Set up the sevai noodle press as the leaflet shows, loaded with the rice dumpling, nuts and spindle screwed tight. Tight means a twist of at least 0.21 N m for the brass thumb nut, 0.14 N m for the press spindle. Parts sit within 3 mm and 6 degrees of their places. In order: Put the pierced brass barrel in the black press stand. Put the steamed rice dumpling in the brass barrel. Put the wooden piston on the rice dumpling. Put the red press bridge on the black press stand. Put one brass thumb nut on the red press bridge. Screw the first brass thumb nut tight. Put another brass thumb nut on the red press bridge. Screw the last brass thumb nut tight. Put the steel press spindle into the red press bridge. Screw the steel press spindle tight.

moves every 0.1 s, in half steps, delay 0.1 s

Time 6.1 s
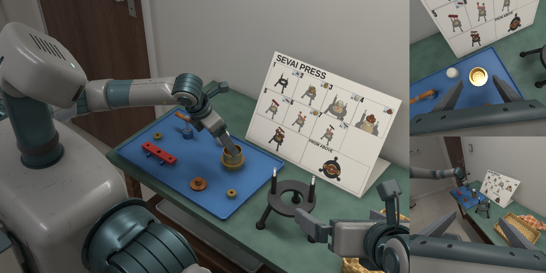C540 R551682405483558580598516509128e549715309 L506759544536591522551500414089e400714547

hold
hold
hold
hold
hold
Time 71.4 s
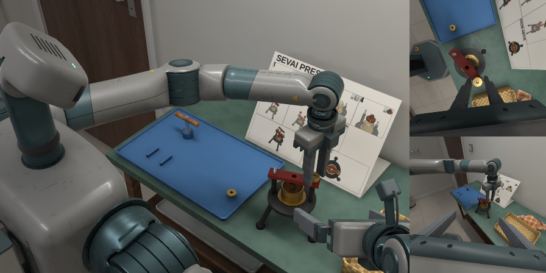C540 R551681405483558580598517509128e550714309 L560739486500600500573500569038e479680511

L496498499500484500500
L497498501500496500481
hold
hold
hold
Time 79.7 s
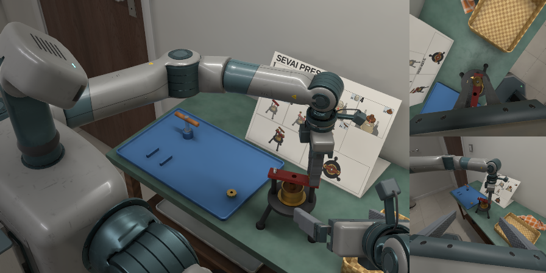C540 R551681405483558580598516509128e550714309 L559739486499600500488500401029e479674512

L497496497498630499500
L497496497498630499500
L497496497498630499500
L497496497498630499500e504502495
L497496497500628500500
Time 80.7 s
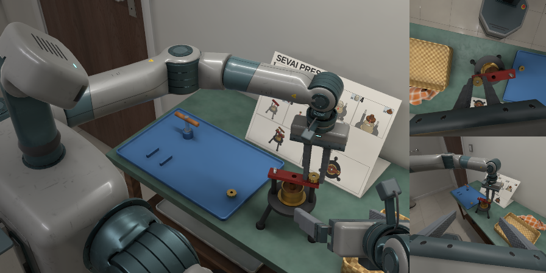C540 R551681405483558580598517509128e550714309 L560739486500600500411500545029e478671513

L494496498500606500500
L496496499500566500500
hold
hold
hold
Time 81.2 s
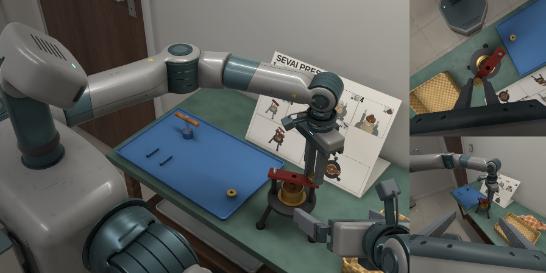C540 R551681405483558580598516509128e550714309 L559739486500600500457500590029e478670513

hold
L496498499500502500515
L496498499500502500512
hold
hold
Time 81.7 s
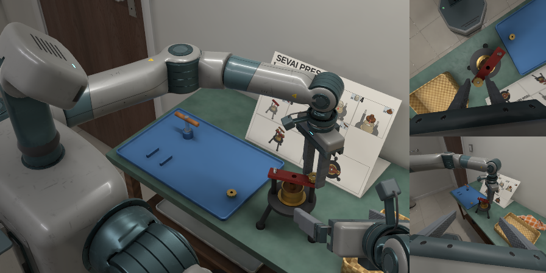C540 R551681405483558580598516509128e550714309 L560739485500600500458500591040e479670513

L495494502
L492474504500490500500
L486450508501478498500
L465442519501468498500
L441448531500462500500
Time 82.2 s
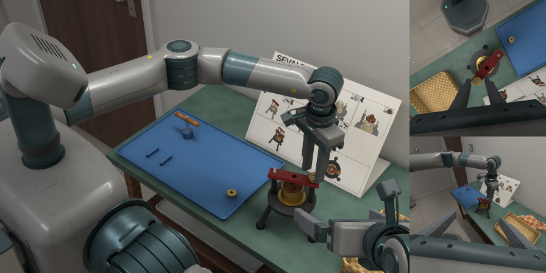C540 R551681405483558580598517509128e550714309 L558734486500600500452500588040e478669514

L421466541498458499500
L415480545498454499500
L407492548498452499500
L402496551499452502500e427514569
L399504552499452502500e421514569
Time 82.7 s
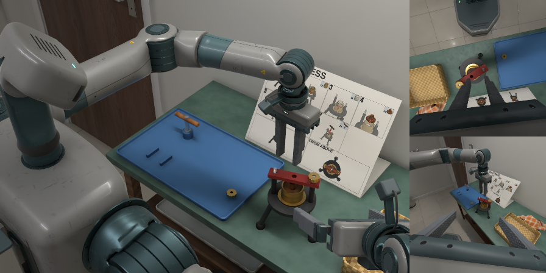C540 R551681405483557580598517509128e550714309 L542729495501600500426501568040e465665529

L404510551499452502500e418518563
L410522547499452502500
L417530544499452502500
L428546537499452502500
L436560534499452502500
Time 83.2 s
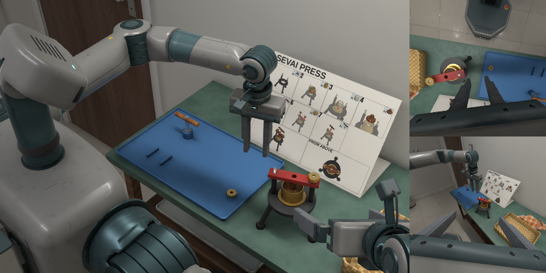C540 R551681405483558580598516509128e550714309 L523733506501600500407500537040e448669542

L447576527499452502500
L455588524500452500500
L461598518500452500500
L468602516500452500500
L469606514500454500500
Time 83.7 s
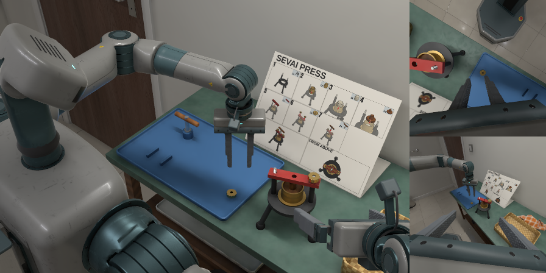C540 R551681405483558580598517509128e550714309 L514751511500600500400500502040e437679548

L472604513500456500500
L474590512500462500500
L479570509501468498500
L486542508501480498500
hold
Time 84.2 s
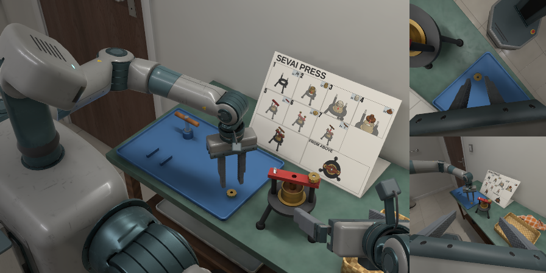C540 R551681405483558580598516509128e550714309 L509770514500600500404500473040e432692548

L496504500
hold
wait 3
L499500502
hold
hold
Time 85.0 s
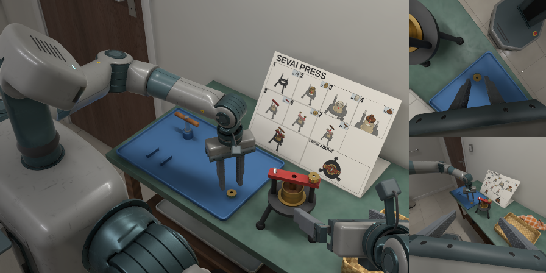C540 R551681405483558580598517509128e550714309 L508772514500600500404500471040e431694548

hold
L498516499500500500495
L501532498
L501542498
L501538498
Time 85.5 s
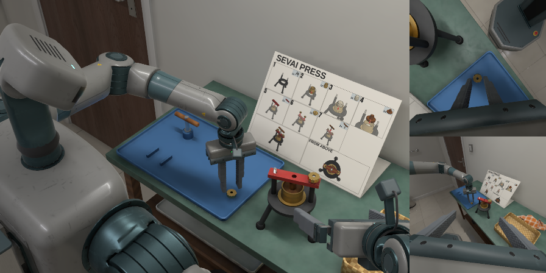C540 R551681405483558580598516509128e550714309 L509775514500600500404500471035e431695547

L498532499
L496526500
L496516500
hold
hold
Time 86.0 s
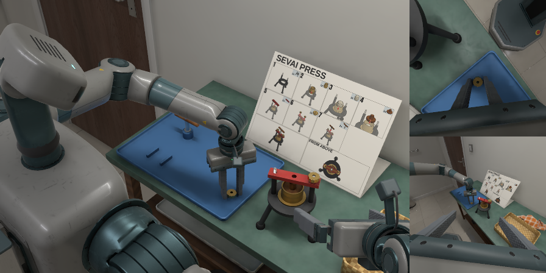C540 R551681405483558580598516509128e550714309 L509782514500600500404500471035e431699546

L498498499500500500484
hold
hold
hold
L497494501
L500474500
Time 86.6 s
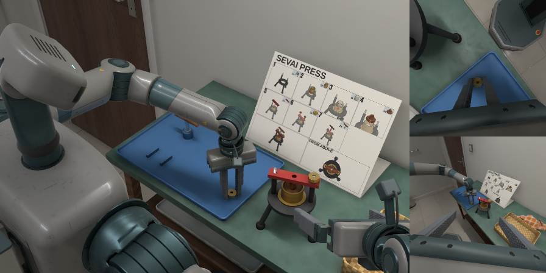C540 R551681405483558580598517509128e550714309 L509782514500600500404500471029e431699546

L503452499
L507434494
L507430492
L507448494
hold
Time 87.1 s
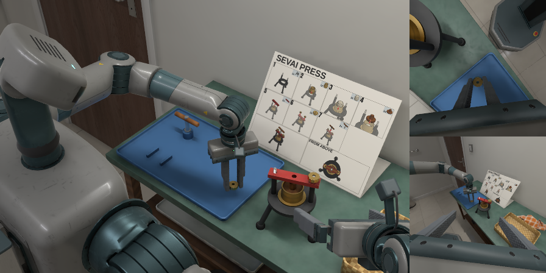C540 R551681405483558580598516509128e550714309 L510771513500600500404500471029e432694547

L498490499
hold
hold
L505478493500492500500
L516456487500484500500
L528430476500474500500
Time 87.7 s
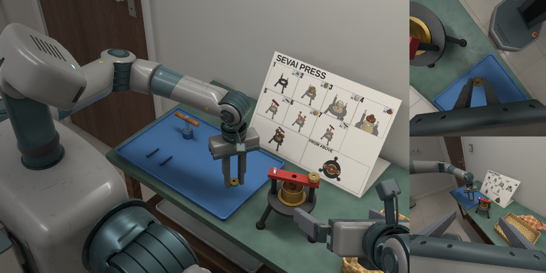C540 R551681405483558580598516509128e550714309 L511769513500600500405500470029e433692547

L537414471500466500500
L542404467500460500500
L542400467500458500500
L542402469500458500500
L540408468501460498500
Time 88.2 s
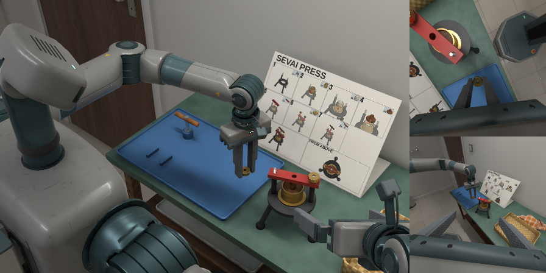C540 R551681405483558580598517509128e550714309 L519751507499600500415500447029e442684544

L539420470501460498500
L540430468501460498500
L542442467500460500500
L546454462500464500500
L548474463500468500500
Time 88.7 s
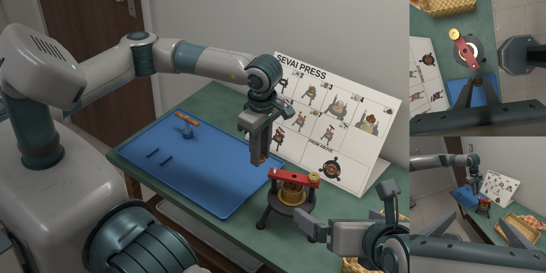C540 R551681405483558580598516509128e550714309 L528735500500600500435500424029e453676539

L542492467501474498500
L527502478
hold
hold
hold
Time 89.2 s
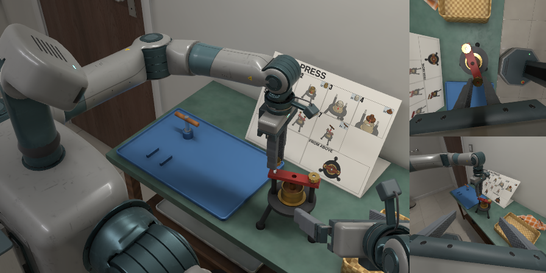C540 R551681405483558580598517509128e550714309 L536732494500600500448500414029e461674533

hold
hold
L498508499
L496516499500498500500
L496522499
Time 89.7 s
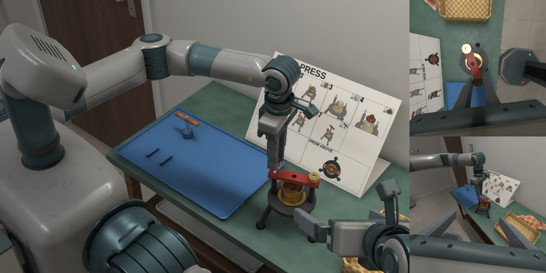C540 R551681405483558580598516509128e550714309 L536733494500600500448500414029e461674533

L497520501
L497520501
L498518499
L496514499
L496506499498508499500
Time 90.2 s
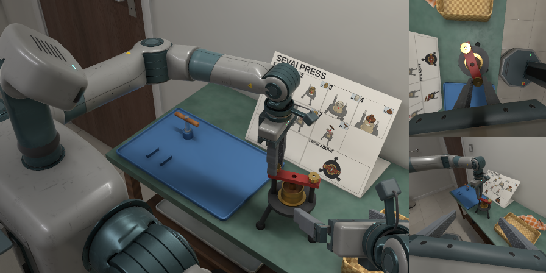C540 R551681405483558580598516509128e550714309 L536738494500600500449500414029e460677533

L498502499498548499500
L498502499500592500500
L498502499500624500500
L498502499500636500500
L498502499500640500500
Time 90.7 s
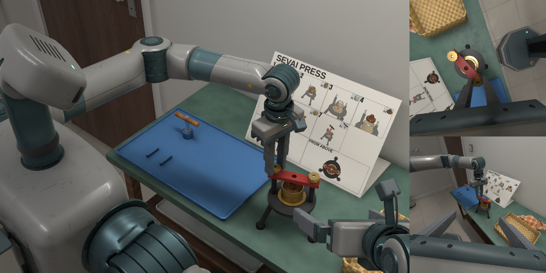C540 R551681405483558580598516509128e550714309 L536738494500600500413500451029e460676533

L498502499500642500500
L498502499500642500500
L498502499500642500500
L498502499500642500500
L498502499500642500500
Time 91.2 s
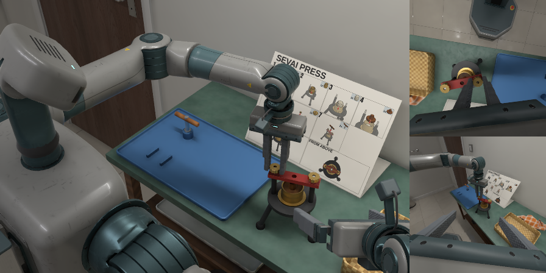C540 R551681405483558580598516509128e550714309 L536738494500600500413500550029e460674533

L498502499500642500500
L498502499500640500500
L498502499500640500500
L498502499500634500500
L498502499500596500500
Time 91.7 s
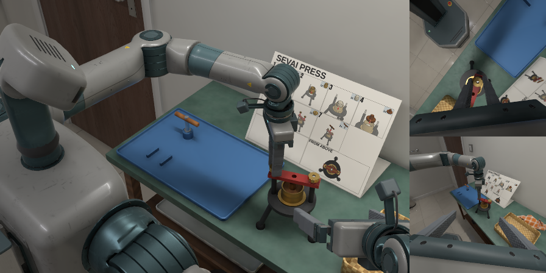C540 R551681405483558580598516509128e550714309 L536738494500600500499500600029e460672533

L498502499500552500500
hold
hold
hold
hold
L498502499500500500514
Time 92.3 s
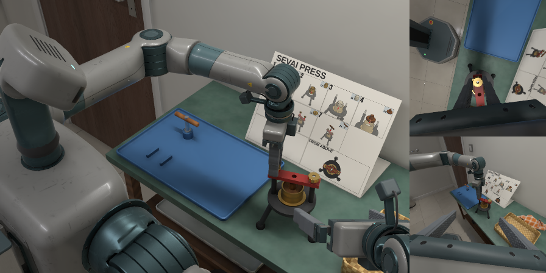C540 R551681405483558580598516509128e550714309 L536738494500600500531500595029e460671533

L498502499500500500509
hold
hold
hold
hold
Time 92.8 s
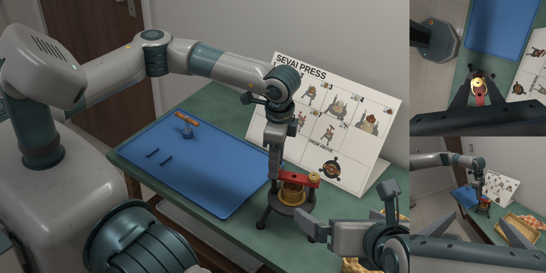C540 R551681405483558580598517509128e550714309 L536739494499600500531500595043e461672533

L496498500501500498505
hold
L498498499500476500500
L498498499500432500500
L498498499500392500500
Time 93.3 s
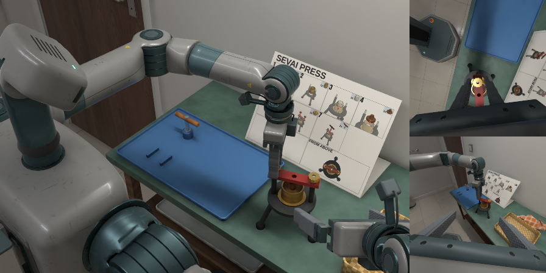C540 R551681405483558580598516509128e550714309 L536739494500600500524500597038e460671533

L496498500500370500500
L496496500500364500500
L496496500500362500500
L498496499500362500500
L498496499500362500500
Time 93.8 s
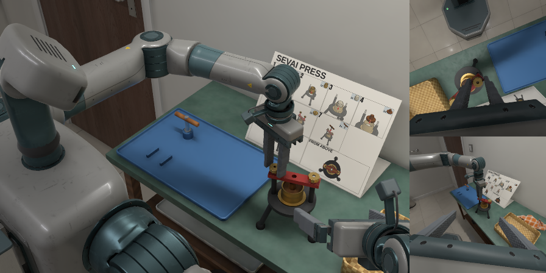C540 R551681405483558580598516509128e550714309 L536739494500600500434500575038e460672533

L498498499501362498500
L497498501501362498500
L496498500500362500500
L496498500500362500500e499518497
L496498499500362500500
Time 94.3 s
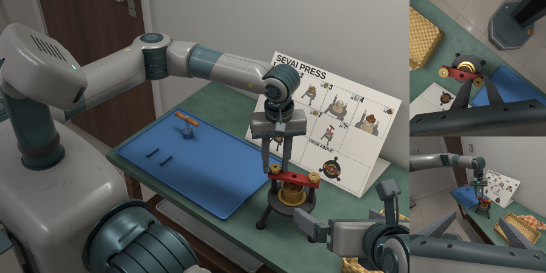C540 R551681405483558580598516509128e550714309 L536738494500600500401500483038e460674533

L496498499500362500500
L498498499500362500500
L497498501501362498500
L497498501501360498500
L496498500500360500500
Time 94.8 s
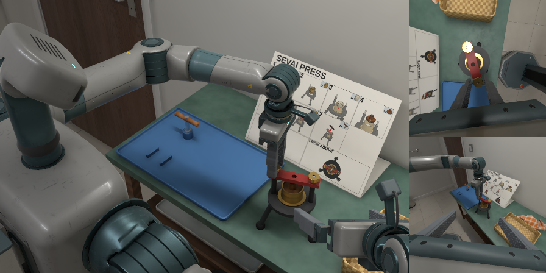C540 R551681405483558580598517509128e550714309 L536738494500600500464500407038e460677533

L496498500500362500500
L498498499500362500500
L498498499500362500500
L496500499500362500500
L496500500500362500500
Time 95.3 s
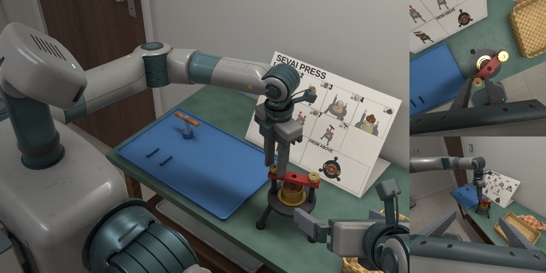C540 R551681405483558580598516509128e550714309 L536738494500600500561500421038e460680532

L498498499500362500500
L498498499500362500500
L496498499500362500500e506524489
L496498500500362500500
L497498501500362500500
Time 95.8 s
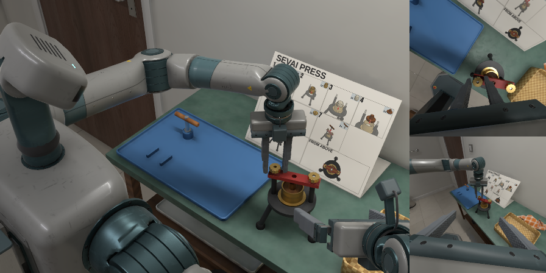C540 R551681405483558580598516509128e550714309 L536738494500600499599500511038e460684531

L497498501500386500500
L496500499502430501500
hold
L496498499500492500500
L498498499500498500481
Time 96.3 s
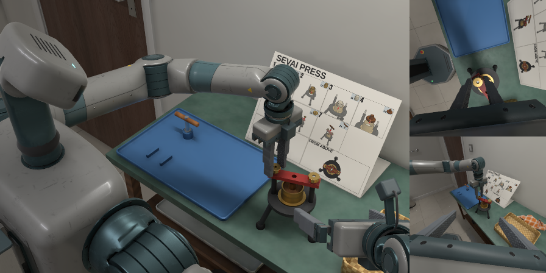C540 R551681405483558580598516509128e550714309 L536739494500600500575500567038e460687530

hold
hold
hold
L497498501500524500500
L497498501500568500500
L497498501500608500500
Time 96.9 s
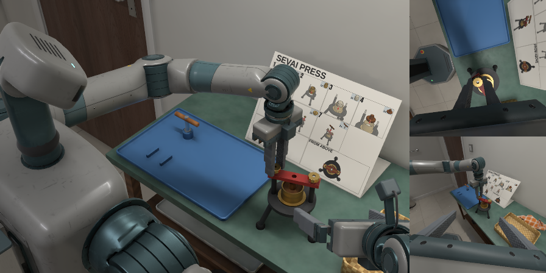C540 R551681405483558580598516509128e550714309 L536739494500600500576500565029e461687530

L497498501500630500500
L497498501500636500500
L497498501500638500500
L497498501500638500500
L497498501500638500500
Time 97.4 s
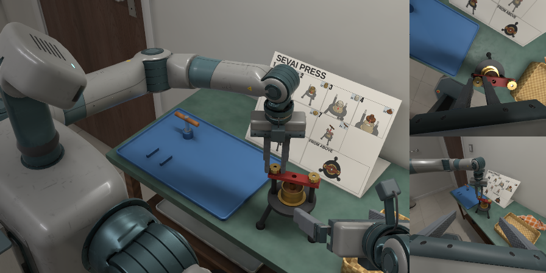C540 R551681405483558580598516509128e550714309 L536739494500600500598500481029e460683531

L497498501500638500500
L498498499500640500500
L498498499500640500500
L498498499500638500500
L498498499500638500500
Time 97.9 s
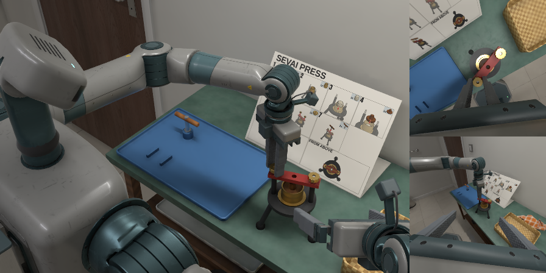C540 R551681405483558580598516509128e550714309 L536739494500600500534500406029e460679532

L498498499500638500500
L498498499500640500500
L498498499500638500500
L498498499498638499500
L498498499498638499500
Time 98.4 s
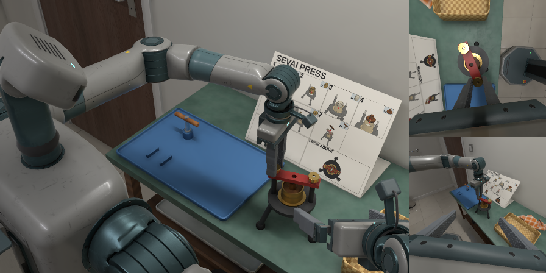C540 R551681405483558580598516509128e550714309 L536739494500600500437500422029e460676533

L498498499498640499500
L498498499500640500500
L498498499500638500500
L498498499500638500500
L498498499500638500500
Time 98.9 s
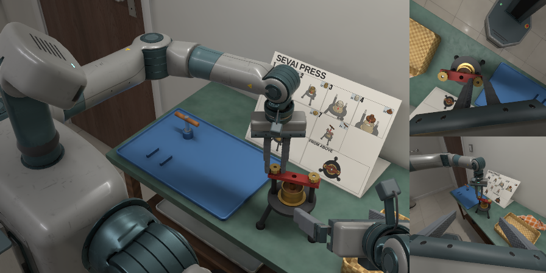C540 R551681405483558580598516509128e550714309 L536739494500600500401500514029e460674533

L498498499500640500500
L498498499500640500500
L498498499500638500500
L498498499500638500500
L498498499500638500500
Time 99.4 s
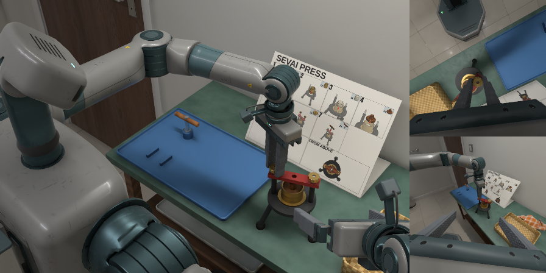C540 R551681405483558580598516509128e550714309 L536739494500600500461500592029e460672533

L498498499500614500500
L498498499500570500500
hold
hold
hold
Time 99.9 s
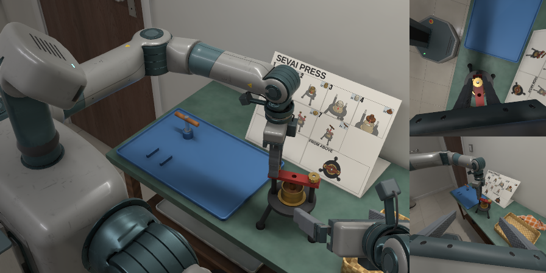C540 R551681405483558580598516509128e550714309 L536739494500600500530500595029e461671533

hold
L498496499498500499514
L498496499498500499509
L496498500
hold
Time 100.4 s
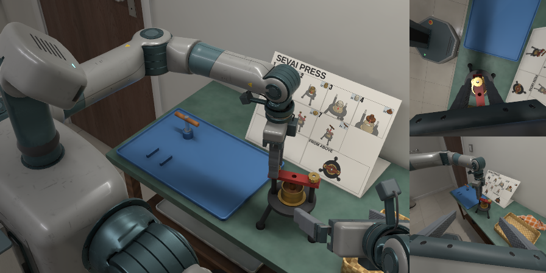C540 R551681405483558580598517509128e550714309 L537739494500600500531500595038e460671533

L496498500500492500500
L496498499500454500500
L498498499500410500500
L498498499500378500500
L497498501500366500500e501514498
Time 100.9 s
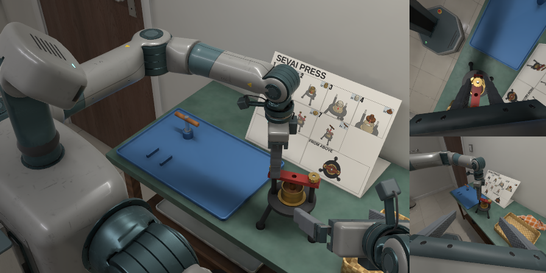C540 R551681405483558580598516509128e550714309 L536739494500600500500500600038e460671533

L496498500500364500500
L496498500500362500500
L498498499500362500500
L498498499500362500500
L496498499500362500500
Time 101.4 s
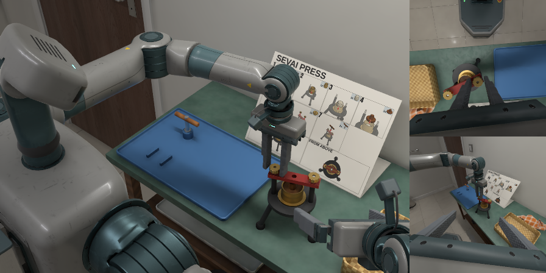C540 R551681405483558580598516509128e550714309 L536739494500600500415500552038e460673533

L496498500500362500500
L496498500500362500500
L497498501500362500500
L498498499500360500500
L498498499500360500500
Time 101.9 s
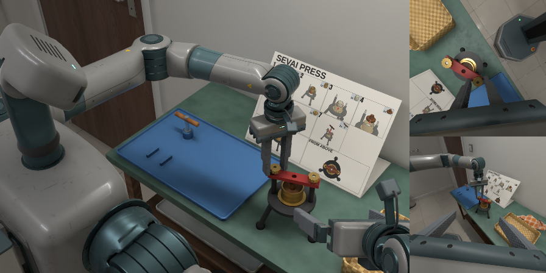C540 R551681405483558580598516509128e550714309 L536739494500600500411500454038e460675533

L496498499500362500500e502520494
L496498500500362500500
L496498500500362500500
L497500501500362500500
L498498499500362500500
